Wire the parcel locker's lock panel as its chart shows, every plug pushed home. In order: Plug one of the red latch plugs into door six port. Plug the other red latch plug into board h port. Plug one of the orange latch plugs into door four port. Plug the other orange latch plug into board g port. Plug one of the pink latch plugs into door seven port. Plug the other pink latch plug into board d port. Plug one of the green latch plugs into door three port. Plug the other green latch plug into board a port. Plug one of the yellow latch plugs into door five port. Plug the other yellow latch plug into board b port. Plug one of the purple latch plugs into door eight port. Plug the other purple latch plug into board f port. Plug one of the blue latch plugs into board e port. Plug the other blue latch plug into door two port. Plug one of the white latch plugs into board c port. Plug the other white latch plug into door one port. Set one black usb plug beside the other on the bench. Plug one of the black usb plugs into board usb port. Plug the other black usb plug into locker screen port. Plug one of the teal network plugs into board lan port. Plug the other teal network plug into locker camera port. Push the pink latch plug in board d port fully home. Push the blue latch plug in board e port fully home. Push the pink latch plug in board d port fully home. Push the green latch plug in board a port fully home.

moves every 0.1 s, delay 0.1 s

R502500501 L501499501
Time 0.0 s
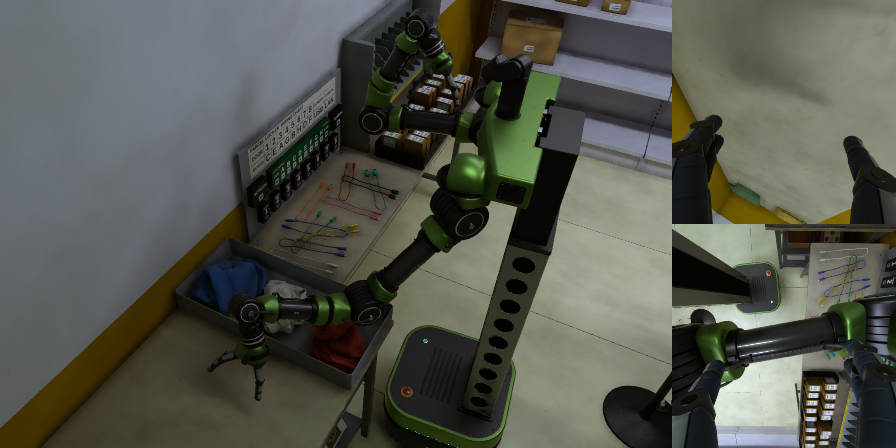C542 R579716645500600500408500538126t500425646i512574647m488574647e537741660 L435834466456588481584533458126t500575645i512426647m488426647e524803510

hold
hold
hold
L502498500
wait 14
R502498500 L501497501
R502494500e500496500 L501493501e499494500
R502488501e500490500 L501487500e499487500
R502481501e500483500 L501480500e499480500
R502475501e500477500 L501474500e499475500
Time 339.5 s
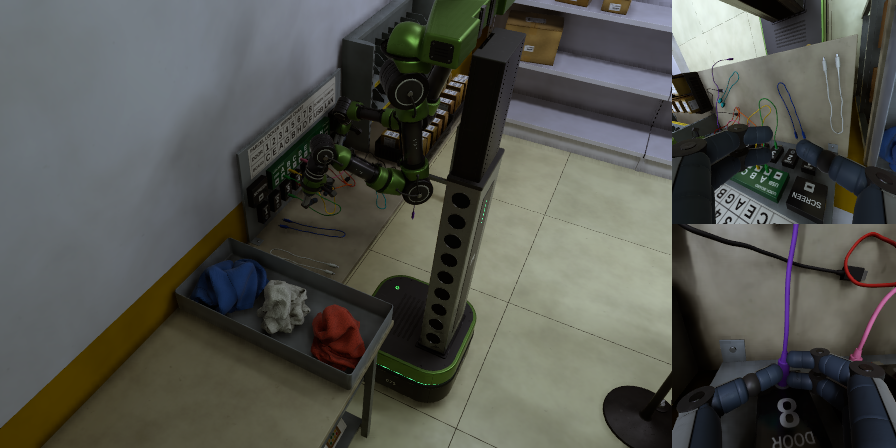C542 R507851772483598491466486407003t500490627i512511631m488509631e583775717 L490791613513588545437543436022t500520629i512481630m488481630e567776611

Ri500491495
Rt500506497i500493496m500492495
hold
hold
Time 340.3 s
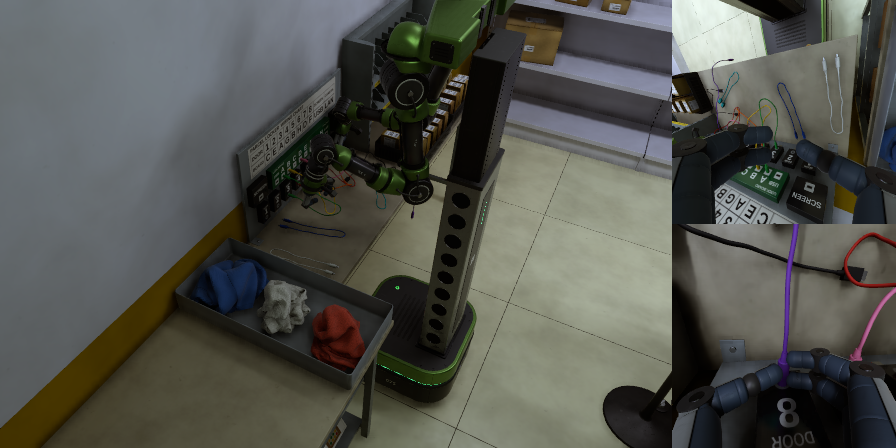C542 R507851772483598491466486407003t500490627i512511631m488509631e583775717 L490791613513588545437543436022t500520629i512481630m488481630e567776611

hold
hold
hold
hold
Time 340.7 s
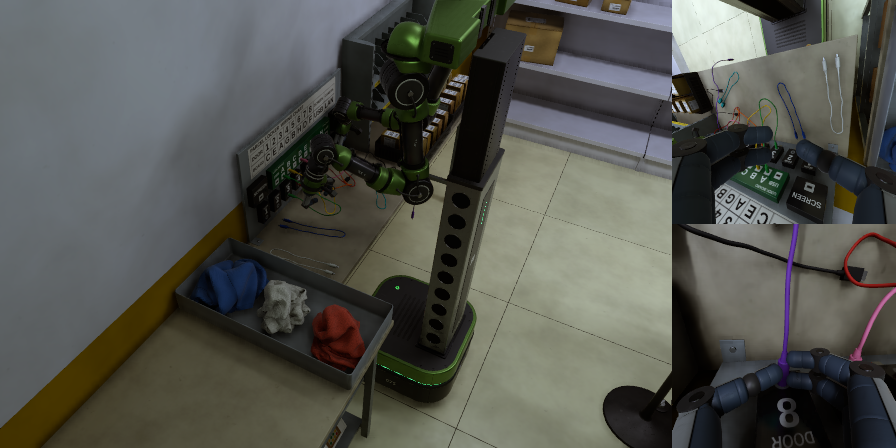C542 R507851772483598491466486407003t500490627i512511631m488509631e583775717 L490791613513588545437543436022t500520629i512481630m488481630e567776611

hold
Rt500504498i500496498m500495497
Rt500501499i500499499m500499499
Rt500499500i500501500m500501500
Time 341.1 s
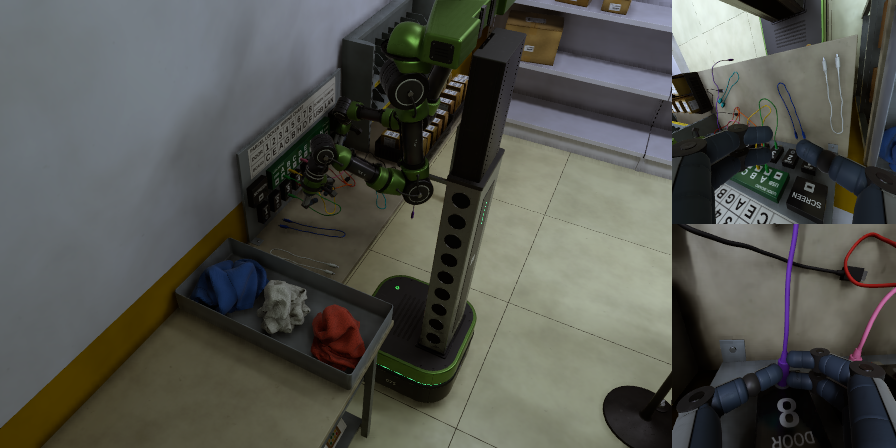C542 R507851772483598491466486407003t500490627i512511631m488509632e583775717 L490791613513588546437543436022t500520629i512481630m488481630e567776611

Rt500498500i500503500m500503500
Rt500496500i500504500m500504500
Rt500494501i500506500m500507500
Rt500491502i500506500m500508500
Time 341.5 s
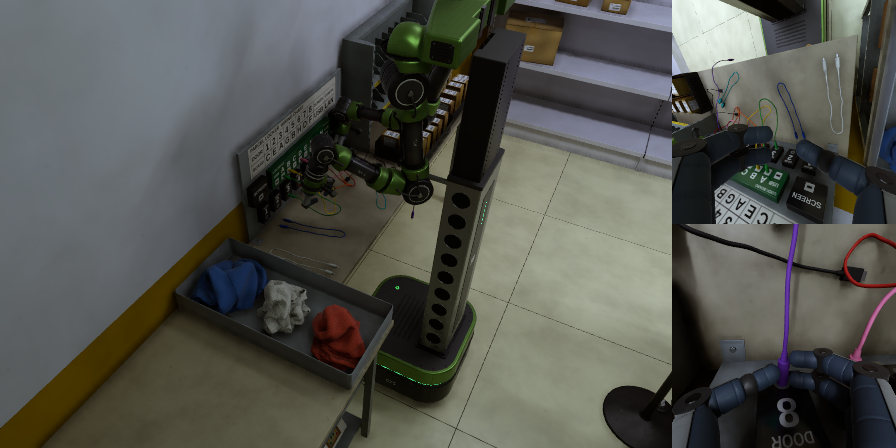C542 R507851772483598491466486407011t500486628i512515631m488513632e583775717 L490791613513588546437543436022t500520629i512481630m488481630e567776611

Rt500494501m500506499
Rt500497501
hold
R502497499
R507489497
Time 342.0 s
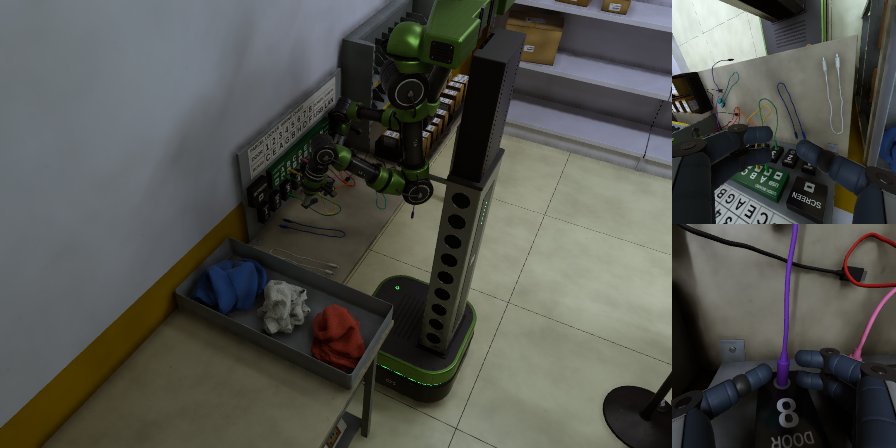C542 R507851772483598491466486407022t500480629i512519631m488519631e583775717 L490791613513588546437543436022t500520629i512481630m488481630e567776611

R514479493500500501500
R525470487502501503500
R536467479503503505500
R550472469503506506500
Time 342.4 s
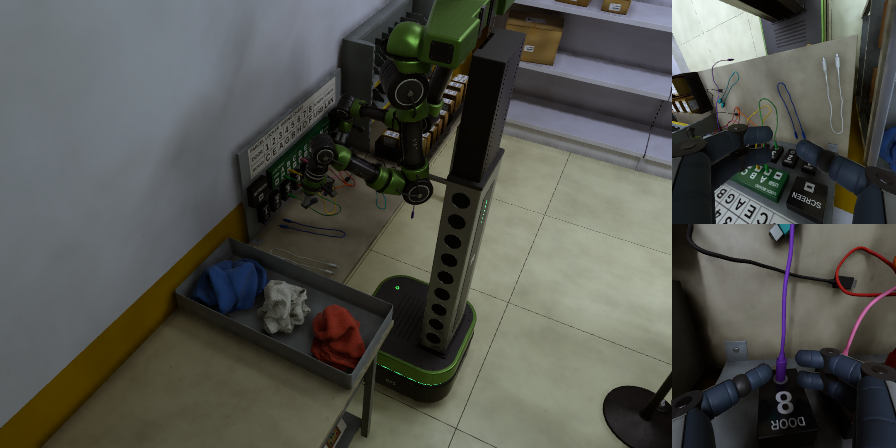C542 R513843768480598493466486407022t500480629i512519631m488519631e592777712 L489791613514588545437543436022t500520629i512481630m488481630e567776611

R560480462503508506500
R566490457501510504500
R568498455500511501500
R569504454500511498500
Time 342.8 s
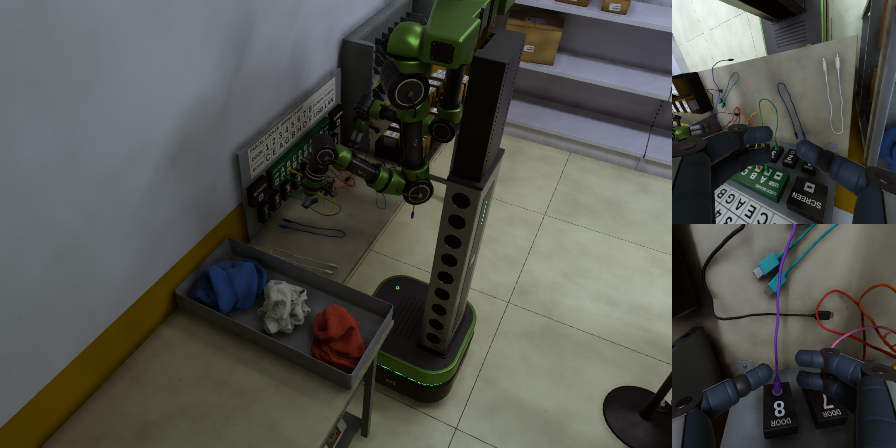C542 R530838757475597497458486410022t500480629i512519631m488519631e615777699 L490791613513588546437543436022t500520629i512481630m488481630e567776611

R569508454499510496500
R568510454499508495500
R567513455499506493500
R565518455499502491500
